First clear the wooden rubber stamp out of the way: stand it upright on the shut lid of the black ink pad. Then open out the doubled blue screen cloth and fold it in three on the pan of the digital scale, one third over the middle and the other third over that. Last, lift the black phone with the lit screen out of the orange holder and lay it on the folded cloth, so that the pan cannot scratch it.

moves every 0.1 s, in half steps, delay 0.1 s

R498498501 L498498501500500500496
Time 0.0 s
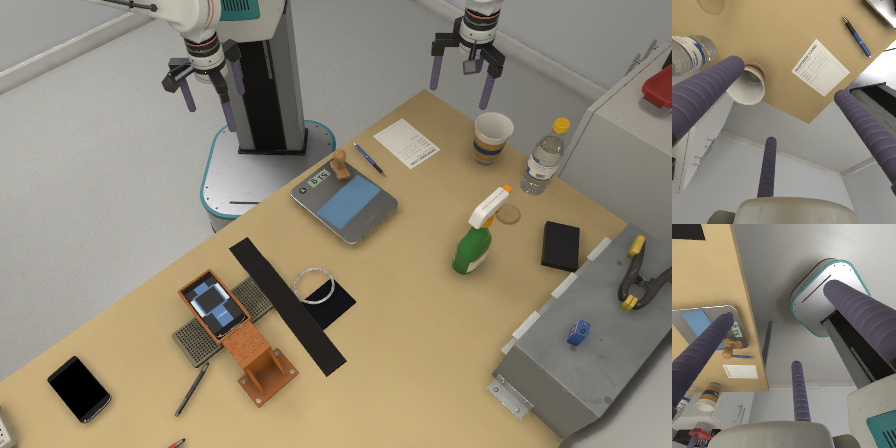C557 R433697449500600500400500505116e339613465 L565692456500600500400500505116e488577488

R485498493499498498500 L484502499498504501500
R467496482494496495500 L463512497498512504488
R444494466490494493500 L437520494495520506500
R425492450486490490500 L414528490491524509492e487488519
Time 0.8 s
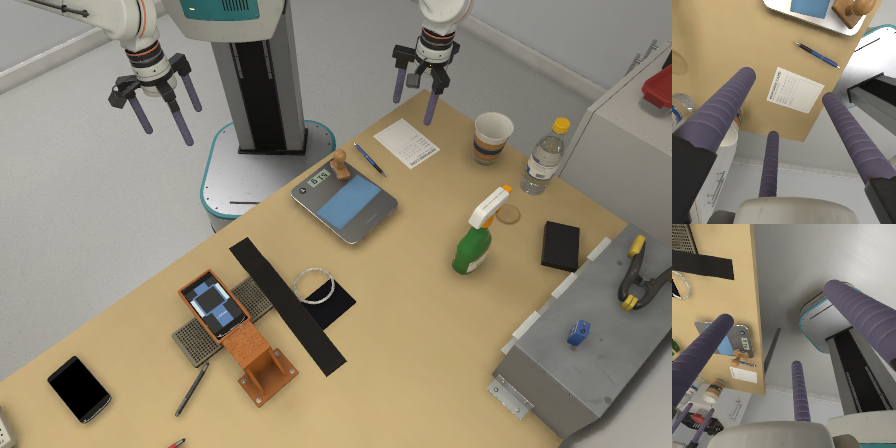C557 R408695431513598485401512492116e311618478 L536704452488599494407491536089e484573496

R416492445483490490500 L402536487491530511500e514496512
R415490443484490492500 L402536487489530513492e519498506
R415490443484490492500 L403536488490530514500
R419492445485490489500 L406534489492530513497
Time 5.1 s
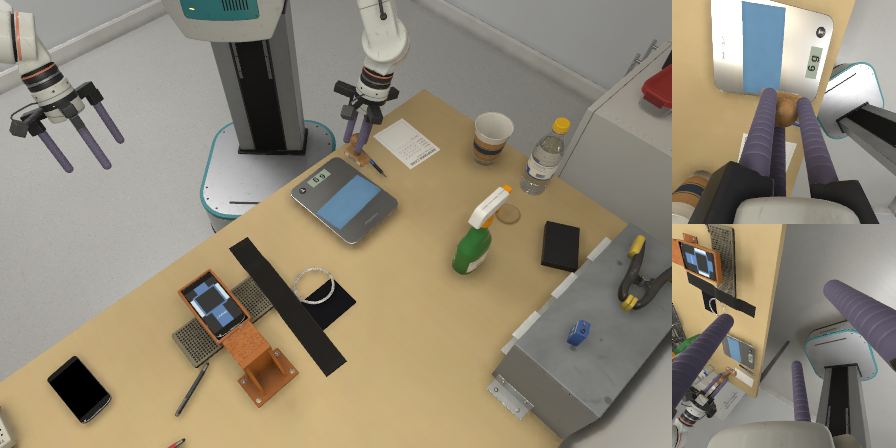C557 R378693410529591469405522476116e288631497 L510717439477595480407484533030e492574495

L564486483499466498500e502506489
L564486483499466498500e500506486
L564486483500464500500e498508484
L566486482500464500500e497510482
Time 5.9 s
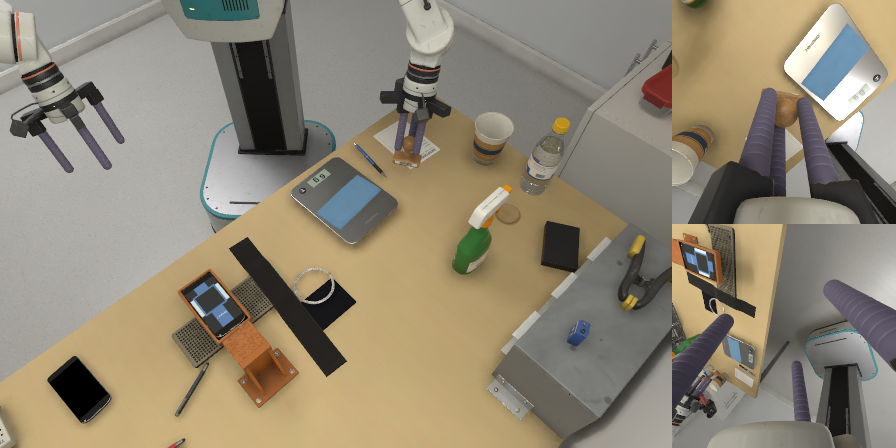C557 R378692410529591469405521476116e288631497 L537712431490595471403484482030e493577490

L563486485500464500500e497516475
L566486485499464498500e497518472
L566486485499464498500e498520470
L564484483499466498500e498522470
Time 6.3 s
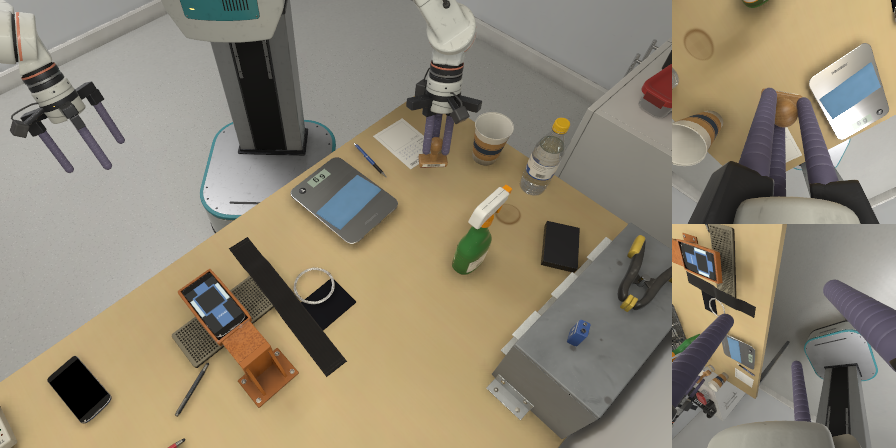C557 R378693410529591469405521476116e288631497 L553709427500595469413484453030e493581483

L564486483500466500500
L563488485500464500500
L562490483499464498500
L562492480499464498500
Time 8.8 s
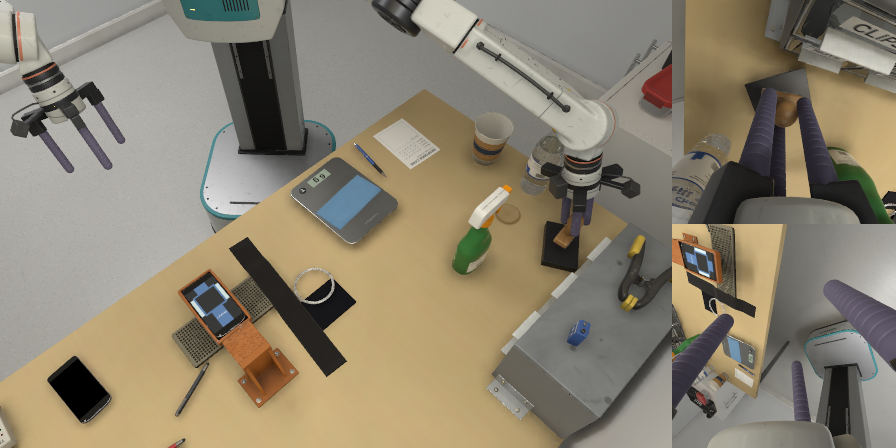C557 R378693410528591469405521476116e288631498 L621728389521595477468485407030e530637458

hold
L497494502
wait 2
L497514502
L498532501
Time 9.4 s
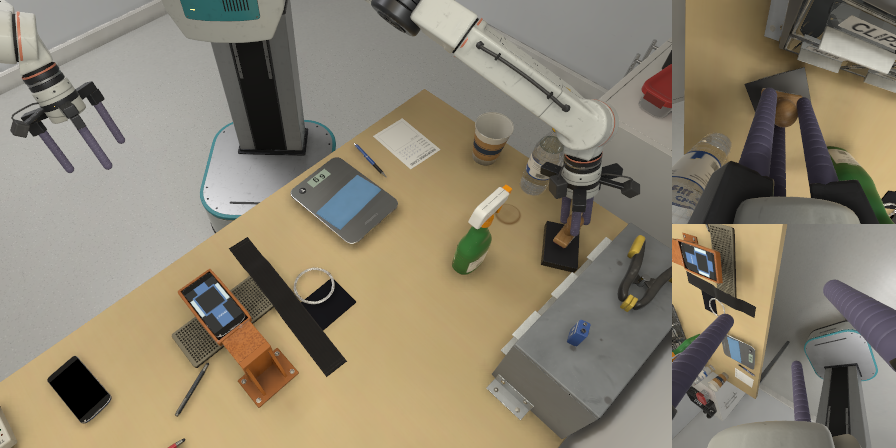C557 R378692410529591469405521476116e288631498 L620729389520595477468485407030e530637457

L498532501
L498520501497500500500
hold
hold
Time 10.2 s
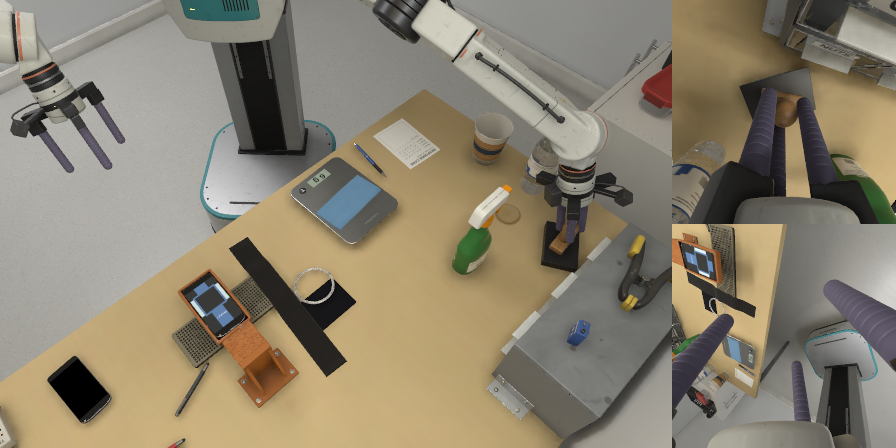C557 R378693410529591469405521476116e288631498 L621734389521595477468484407030e531641457

hold
hold
hold
L498496504
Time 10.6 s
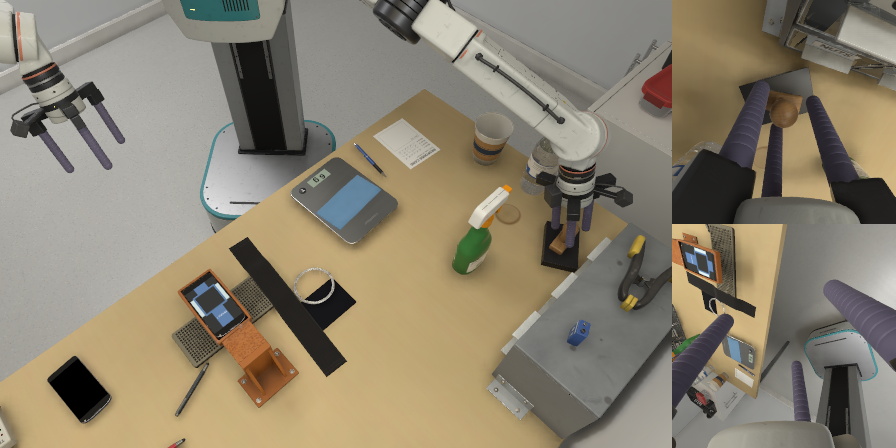C557 R378693410528591469405521476116e288631498 L621734389521595477468484407052e531641457

L498492504
L493472507
L486448515e477464495
L474424526
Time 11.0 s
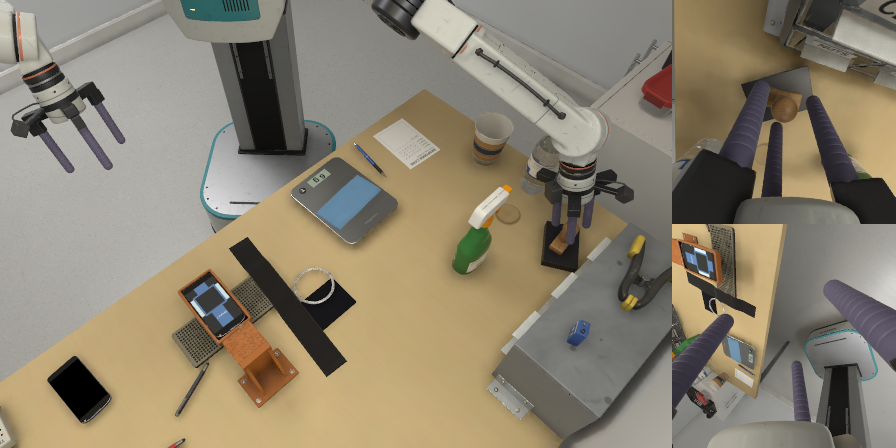C557 R379692410528591469405521476116e288631498 L619729390521595476468484407052e528635457

L464412536
L453412544
L440424550503500500503
L426446555507504503500e428430510
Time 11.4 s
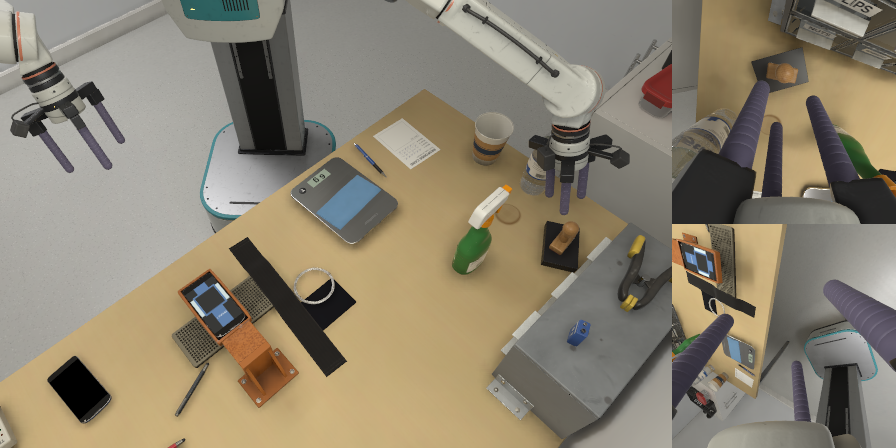C557 R378693410528591469405521476116e288631498 L611713398521595476467484407052e520620458

L413470557508508504505e428444510
L408486556511510505500e429452511
L405494556511510505503e429458511
L401502551511510505500e429466511
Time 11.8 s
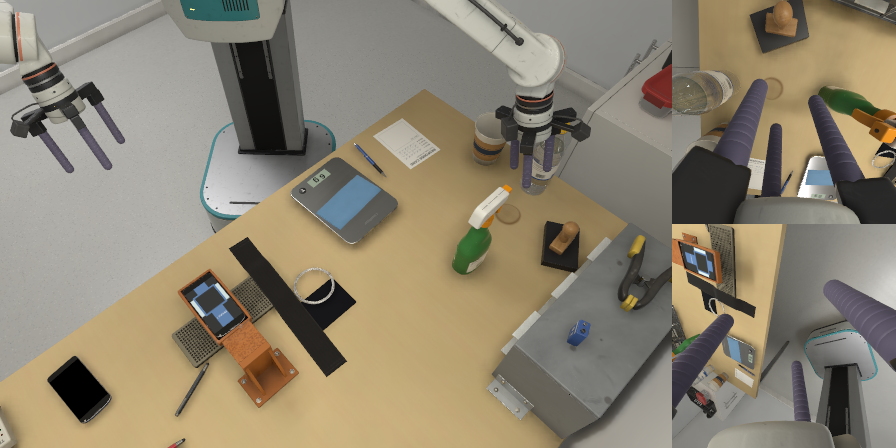C557 R378692410529591469405521476116e288631497 L590707411517596480462488408060e499602463

L398508546512512506504e430474513
L395514538510512507500e434482511
L394520531510512507504e435486509
L394524524510512507500e439492507
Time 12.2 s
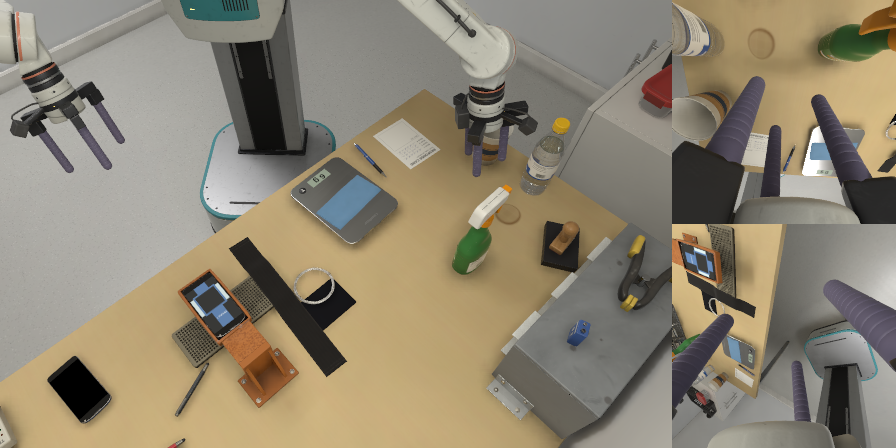C557 R378693410529591469405521476116e288631497 L570709419513598485455492411068e488597466

L395528518510512507504e439500504
L396532516509514506500e442502505
L394532514509514506504e443504506
L396532516509512506500
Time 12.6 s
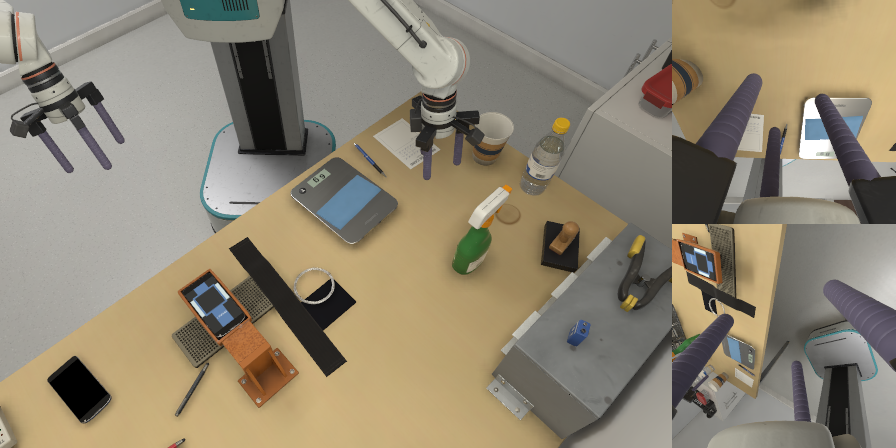C557 R378693410529591469405521476116e288631497 L544716423508599491446497416076e470595469

L396532516510512507503e470492517
L397536515510512507500e497480520
L403538513509512506500e507480517
L407542510511510505500e505492507
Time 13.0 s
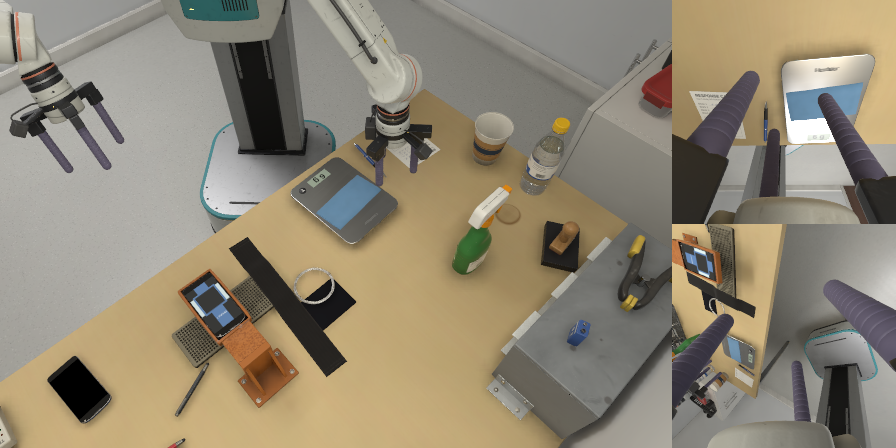C557 R378692410529591469405522476116e288631497 L521725426503600498438501421079e466592473

L411544510512508503500e497506495
L430536508510506503500e497508492
L453524507506506501500e504506492
L478512504
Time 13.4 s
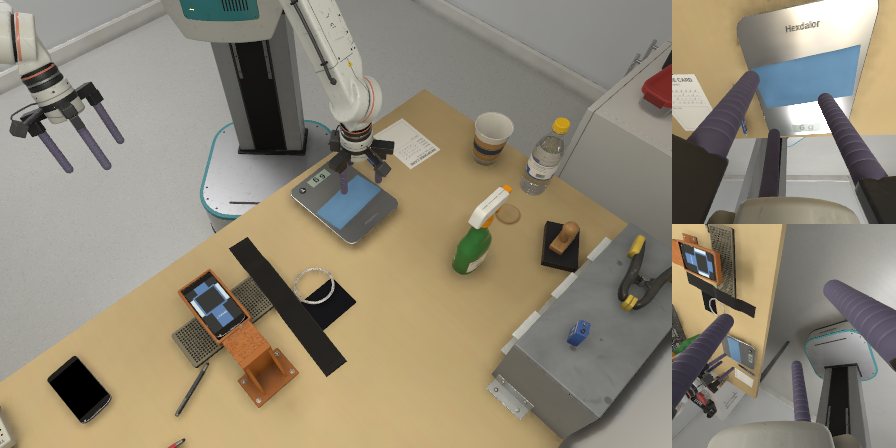C557 R378693410529591469405522476116e288631497 L505733427503600505434506425079e466592473

hold
hold
hold
hold
L501498502
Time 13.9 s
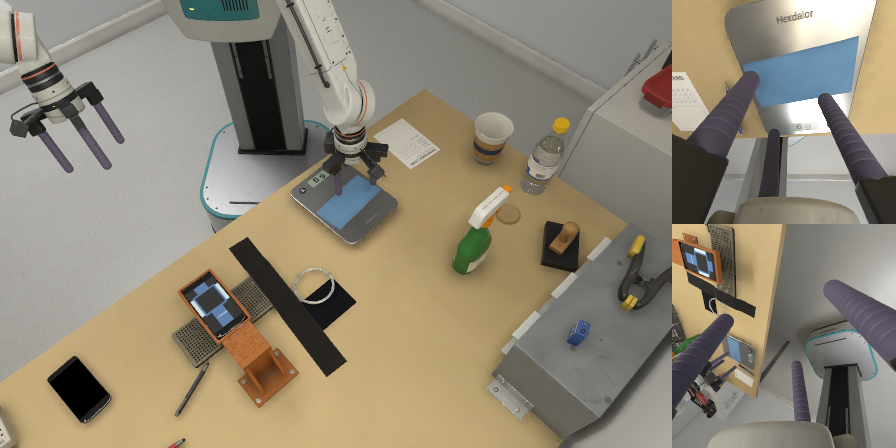C557 R378693410529591469405522476116e288631497 L505733427502600505434506425079e466592472

L503498500
hold
hold
hold
L504520502501500502500
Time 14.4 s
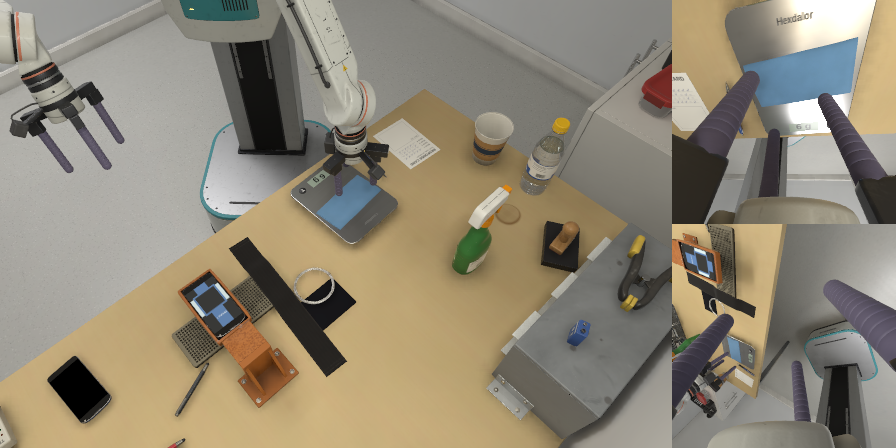C557 R378693410529591469405522476116e288631497 L505733427502600505434506425079e466592472

L504540502
L503544500500498503500
L502534499
L501524502
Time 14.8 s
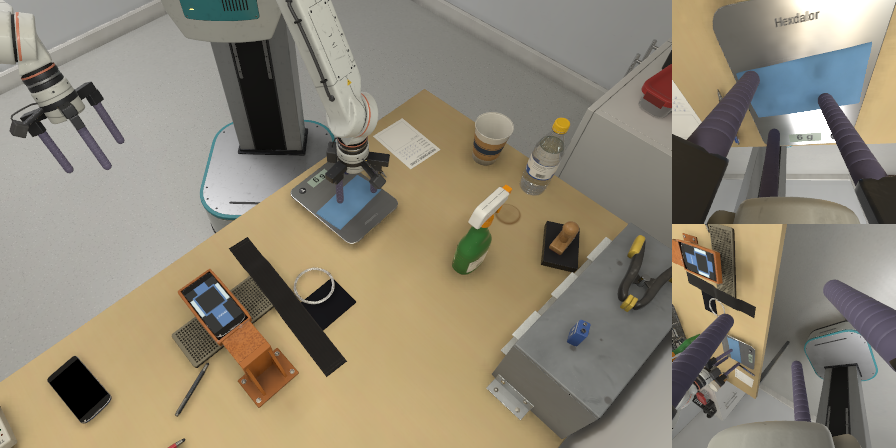C557 R378693410529591469405522476116e288631497 L505742427501600506434505425079e470597467

L500518503
L501510502
hold
hold
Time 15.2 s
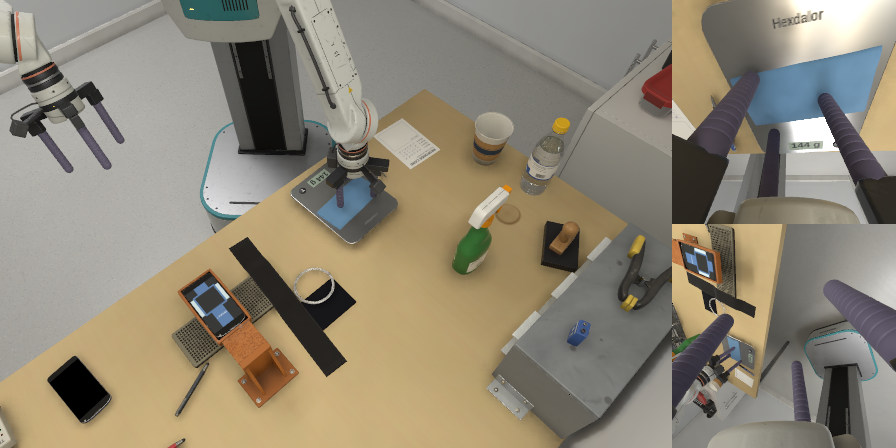C557 R378693410529591469405522476116e288631498 L505744427501600506434505425079e471598466

hold
hold
hold
L501502502
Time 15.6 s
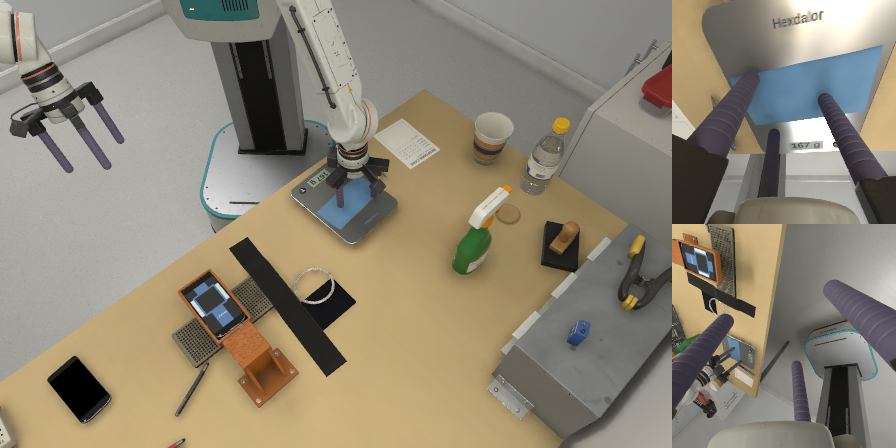C557 R378693410529591469405522476116e288631497 L505744427501600505434505425079e471598466

hold
hold
hold
L503502498501500494491
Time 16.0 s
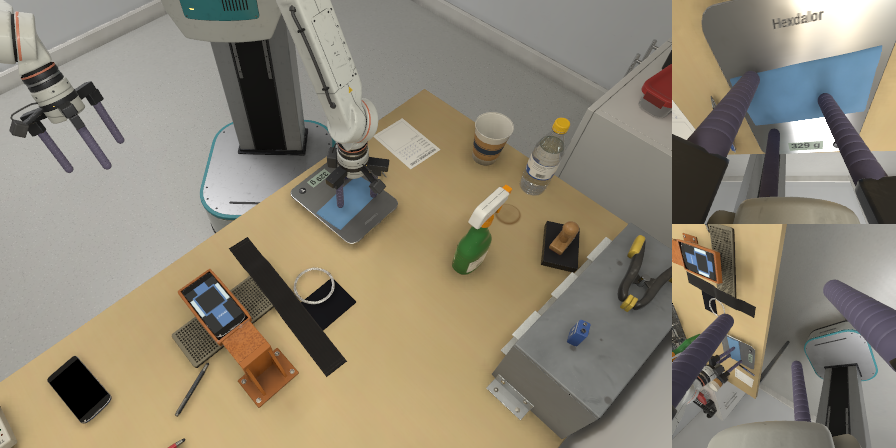C557 R378693410529591469405522476116e288631497 L505745427501600505434505425079e471598466

L504502495501500492482
L504500492503500493500
L504500492502500496475
L505500494505500497500
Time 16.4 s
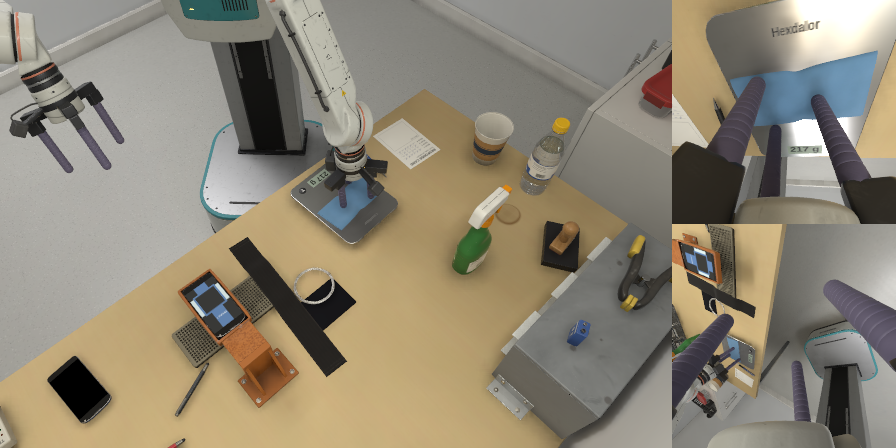C557 R378693410529591469405522476116e288631497 L506745425506600506435509425054e466601465

L504498495508500497492
L504498495512500496500
L504498495517500496490
L504498495519500492490e490530483
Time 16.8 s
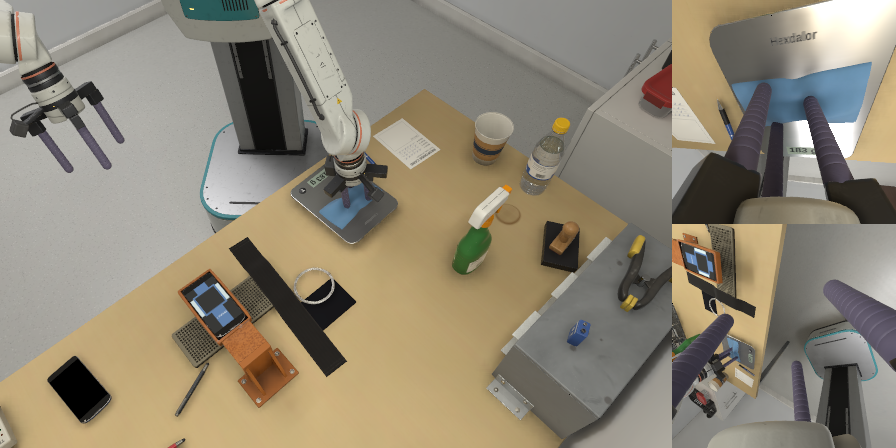C557 R378693410529591469405522476116e288631497 L507744423509598515435517426036e462605463

L505498494520500490492e497528482
L505498494522500489500e499534478
L505498494521500488496e500534480
L504498495517500490500e504530482
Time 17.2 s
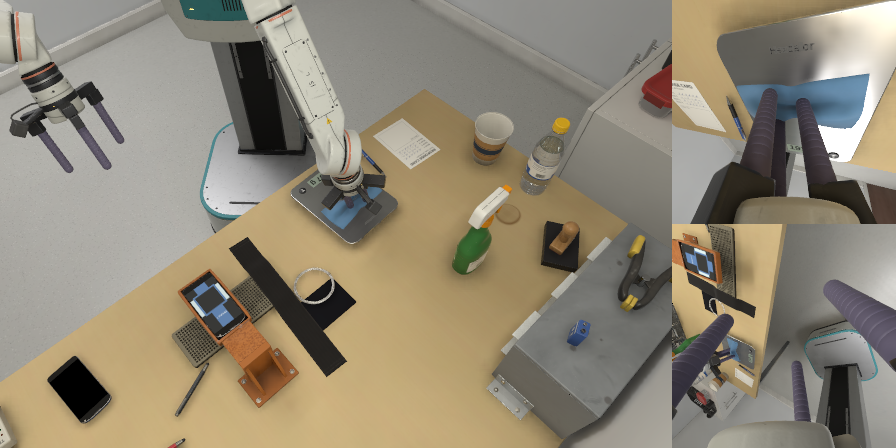C557 R378693410529591469405522476116e288631498 L507744421517594530437534430024e462611459

L503498498513500493500
L503500500507500495500
Le504506495
L501500502
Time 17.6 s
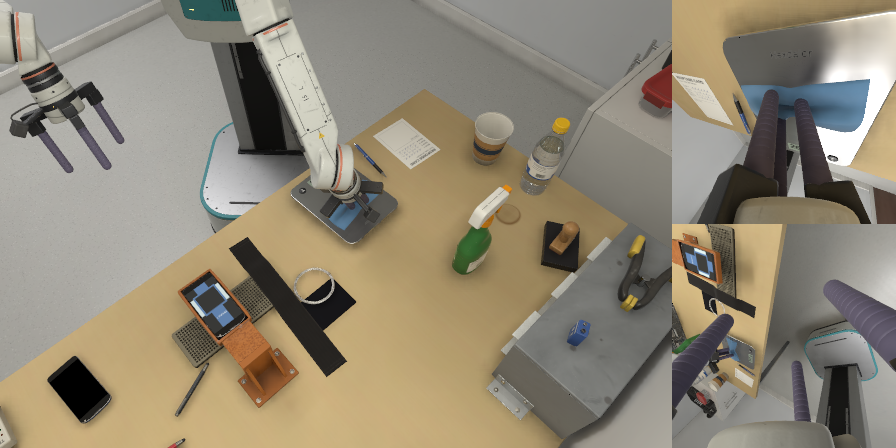C557 R378693410529591469405522476116e288631498 L508743421521591536439541432024e461614458

L501498502
L501484502e514490502
L501472502498502501500e525476507
L503470500496506505500e527470510
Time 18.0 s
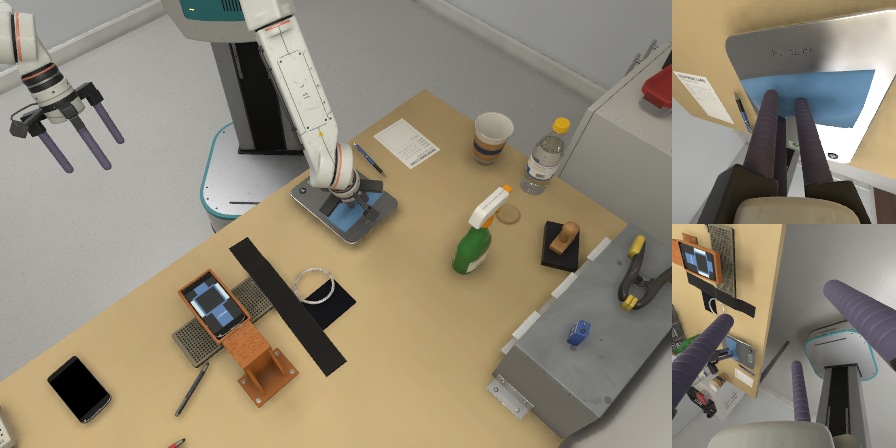C557 R378693410529591469405522476116e288631498 L508741421521591536439541432024e463612458

L502478499495510506500e527472510
L500488497490516510500
L499494496486524515500
L499494498484528516500
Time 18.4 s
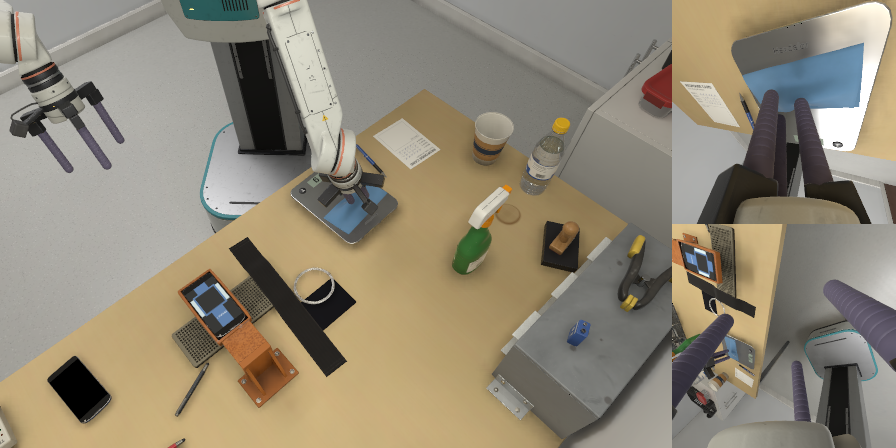C557 R378693410529591469405522476116e288631498 L507738420518595526427530438024e471602463

L498494497483528517500
L499494496483528517500
L499494496483528517500
L498494497483526517500
